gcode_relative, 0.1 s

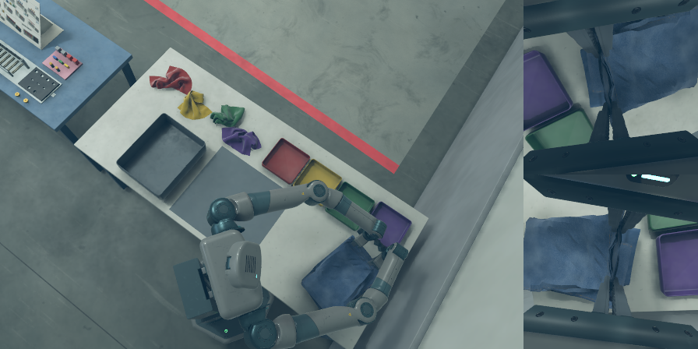R 732 -127 957, -16 2 -99, 93 33 -15, 7. L 691 -11 958, -15 -2 -99, -93 -32 15, 7. Base. Camera 26 -166 2976, 16 31 -94, 94 -33 5

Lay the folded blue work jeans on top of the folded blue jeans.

T1 G91 G1 X0.0 Y0.0 Z0.0 A0.0 B0.0 C0.0 S4.0
T2 G91 G1 X0.0 Y0.0 Z0.0 A0.0 B0.0 C0.0 S6.4
